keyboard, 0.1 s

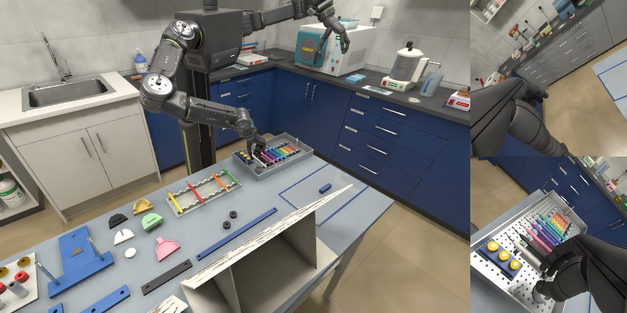R 75 567 779, -10 99 -7, 81 12 57, 13, tips 13 26 104, 20 52 105, 5 52 105, -8 34 54, -18 32 49. L 393 208 1009, 0 100 0, -80 0 60, 81, tips 13 10 103, 18 -89 104, 3 -90 105, -11 -90 102, -24 -88 86. Base. Camera 647, 0 60 80, 100 0 0

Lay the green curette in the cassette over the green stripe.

R> a19 f2 s14
